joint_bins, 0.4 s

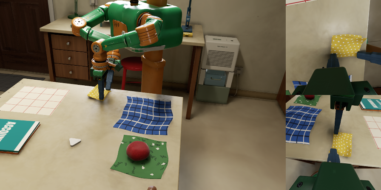R joints 77 -5 -120 123 -164 77 -79, 269 124 17, 48 52 -70, 72 -69 -1, 0. L joints 101 51 -119 112 90 -69 13, 337 186 19, -1 -1 -100, -72 -70 1, 0. Torso joints 722. Camera 796 1087 583, -53 -70 -48, -81 58 5

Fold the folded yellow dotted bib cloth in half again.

130 129 130 134 130 132 129 0 128 128 128 129 128 127 129 0 128
